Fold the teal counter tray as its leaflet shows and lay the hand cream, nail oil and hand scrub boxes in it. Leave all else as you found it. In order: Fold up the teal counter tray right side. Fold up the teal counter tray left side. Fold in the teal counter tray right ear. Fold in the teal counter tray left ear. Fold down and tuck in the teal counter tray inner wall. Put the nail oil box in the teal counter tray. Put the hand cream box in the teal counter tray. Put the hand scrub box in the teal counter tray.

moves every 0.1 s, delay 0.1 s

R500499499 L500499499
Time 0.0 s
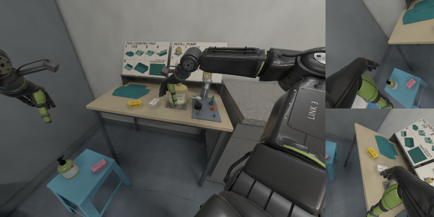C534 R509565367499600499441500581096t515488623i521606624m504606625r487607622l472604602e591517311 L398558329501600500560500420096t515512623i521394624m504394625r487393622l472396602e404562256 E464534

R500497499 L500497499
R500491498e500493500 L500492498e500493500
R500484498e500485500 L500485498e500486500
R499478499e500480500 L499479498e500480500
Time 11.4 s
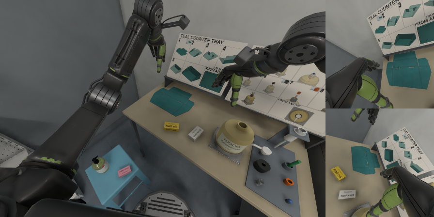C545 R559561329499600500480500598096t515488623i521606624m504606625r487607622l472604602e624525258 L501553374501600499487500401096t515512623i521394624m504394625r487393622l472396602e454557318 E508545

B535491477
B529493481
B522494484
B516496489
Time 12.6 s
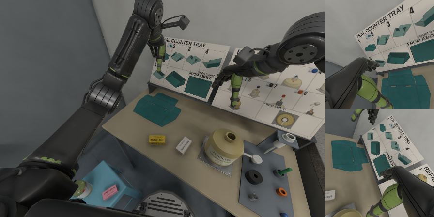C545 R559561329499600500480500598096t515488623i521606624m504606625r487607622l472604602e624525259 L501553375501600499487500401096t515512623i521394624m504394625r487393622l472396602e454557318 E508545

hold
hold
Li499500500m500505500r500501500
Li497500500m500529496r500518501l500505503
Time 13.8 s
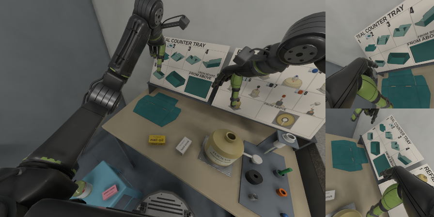C545 R559561329499600500480500598096t515488623i521606624m504606625r487607622l472604602e624525258 L501553375501600500487500401072t515512623i515395624m506457575r490460567l479461563e454557318 E508545

Ll501500498
Ll500500498
Ri498500500m500488501r500494501l500499500
Ri496500500m500457488r500467498l502482507 Ll500500499
Ri495500500m501442464r502439474l505451500 Ll500500499
Rm502458455r502446453l507438474
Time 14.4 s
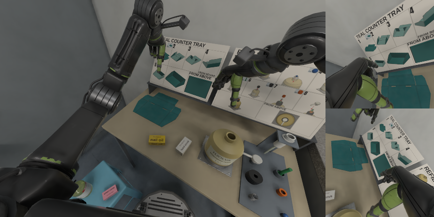C545 R559561329499600500480500598087t515488623i518605624m504574619r487583622l473592607e624525258 L501553375501600500487500401072t515512623i515395624m506457574r490460567l479461560e454557318 E508545

Ri498500500m502482467r504472453l505458454
Rm501496486r502494474l503485462
Rm500498493r500499492l500501483
Rr500500495l501501494
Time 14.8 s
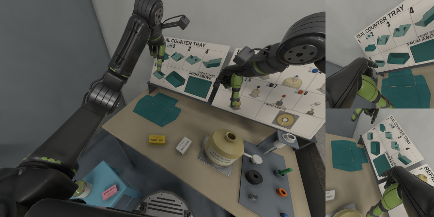C545 R559561329499600500480500598072t515488623i515605624m506544578r490540571l478538564e624525258 L501553375501600500487500401072t515512623i515395624m506457574r490460567l479461560e454557318 E508545

Rm500500497l501501496
Rr500500498l501500498
Rr500500499l500500499
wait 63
R487505510501494500500t500503501i500497501 L490519502500507500500e477512499
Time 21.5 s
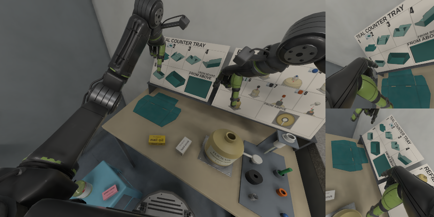C545 R559561329499600500480500598072t515488623i515606624m506544574r490540567l479539560e624525258 L501553375501600500487500401072t515512623i515395624m506457574r490460567l479461560e454557318 E508545

R476510521502489501500t500512501i500489501 L480539504500514500500e457523497
R471513526502487501500i500489501 L474550507500517500500e457532493
R471512527503486501500t500511500i500487496 L475550507500517499500e466534490
R473512525503486502500t500509495i500487488 L477548505500517499500
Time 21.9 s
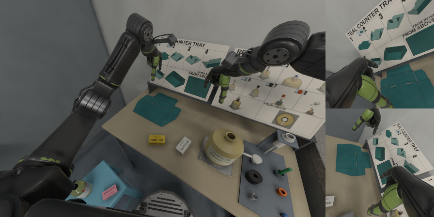C545 R551565337498600502467498594056t515498625i515595625m506544574r490540567l479539560e620526266 L494566377500600500470500404072t515512623i515395624m506457574r490460567l479461560e441566317 E508545

R473510524503487502500t500511489i501486483 L479546504500517499500
R472510524503487502500t501512483i500496492 L480548504500517500500
R471511524503487502500t500505491i500497494 L480550504500517500500
R473512524503487502500t500504493 L479550504500517500500
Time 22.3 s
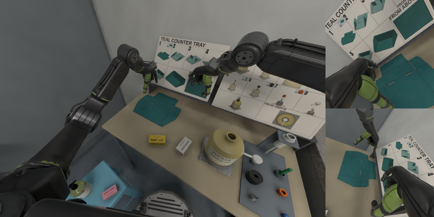C545 R539570348495600505448494585034t516512614i516579610m506544574r490540567l479539560e613530277 L485588379500600499447500415072t515512623i515395624m506457574r490460567l479461560e429579311 E508545

R474512524503487501500t499504500i500495498m500500499r500501499l500500499e479513522 L479548503500517500500
R474513523503487501500t500502497i500500499m501500500l501500500e476512522 L483548502500517499500
R476512521503487502500m500500501l500500501 L489545501501515499500
R486507513502492502500m500500501l500500501 L494528500501509500500
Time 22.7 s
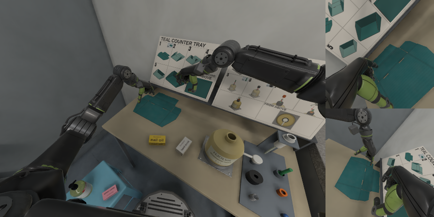C545 R527576359492599507432490573028t516517608i516576608m506544574r490540566l479539559e603536287 L477610381501600499427500432072t515512623i515395624m506457574r490460567l479461560e424587305 E508545

Rt500499500
R501498498 L501498499
L501498498
hold
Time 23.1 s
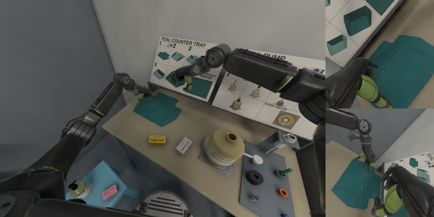C545 R524578363490599508427488568029t516516607i516578607m506544575r490541566l479539560e600538290 L475617381501600500421500438072t515512623i515395624m506457574r490460567l479461560e424590303 E508545

hold
R501499500
R502499500
hold
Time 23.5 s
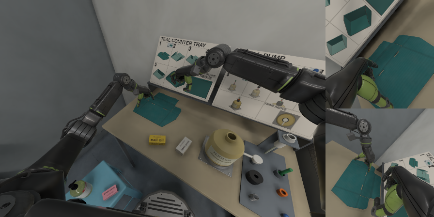C545 R524578363490599508427487568030t516516607i516578607m506544575r490541566l479539560e600539290 L475618381501600500422500438072t515512623i515395624m506457574r490460567l479461560e423590303 E508545

hold
L500498498
hold
hold
hold
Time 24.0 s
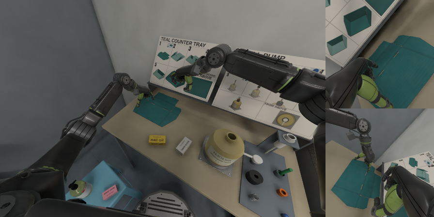C545 R524578363490599508427487568030t516516607i516578607m506544575r490541566l479539560e600539290 L475617381501600500422500438072t515512623i515395624m506457574r490460567l479461560e423590303 E508545

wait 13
Re498489499
Re497479497
Re496479497
R500499498e495482498
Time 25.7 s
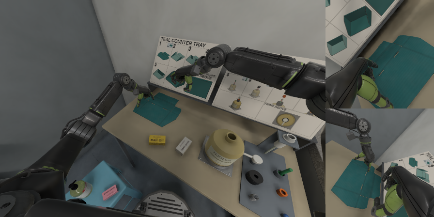C545 R524578363490599508428487568030t516516607i516578607m506544575r490541566l479539560e599534289 L475617381501600500422500438072t515512623i515395624m506457574r490460567l479461560e423590303 E508545

Re494483498
hold
hold
hold
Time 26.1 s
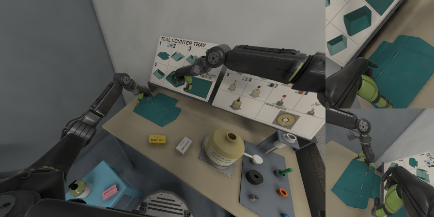C545 R524578363490599508427487568030t516516607i516578607m506544575r490541566l479539560e598527288 L475617381501600500422500438072t515512623i515395624m506457574r490460567l479461560e423590303 E508545

hold
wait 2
R501522500 L502511500500501500500
R502546501e500520507 L504522501
R502557500e499524508 L504518501
